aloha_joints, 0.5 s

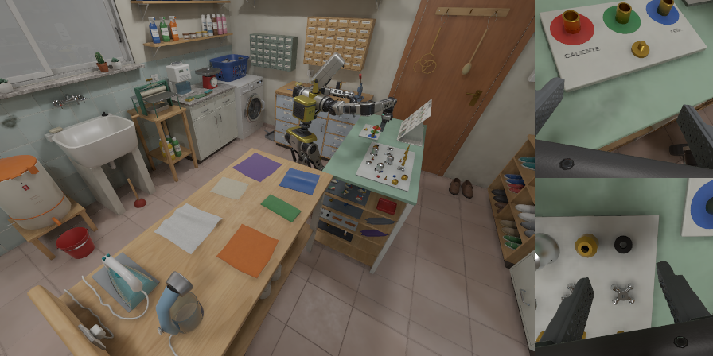R joints 27 110 -27 105 -73 87 -121, 312 -497 1015, 0 0 -100, 80 60 0, 62. L joints 84 5 -91 56 -50 55 116, 519 -142 952, -11 -77 -63, -99 14 0, 110. Torso joints 390. Base. Camera -1332 -1322 1797, 44 64 -63, 83 -56 1
[1.458, 0.087, -1.589, 0.972, -0.872, 0.953, 2.025, 1.00, 0.474, 1.913, -0.472, 1.831, -1.268, 1.521, -2.115, 0.56, 0.390, 0.000, 0.000, 0.000]

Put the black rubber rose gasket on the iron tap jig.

[1.458, 0.087, -1.589, 0.972, -0.872, 0.953, 2.025, 1.00, 0.482, 1.917, -0.565, 1.822, -1.287, 1.440, -2.094, 0.55, 0.390, 0.000, 0.000, 0.000]
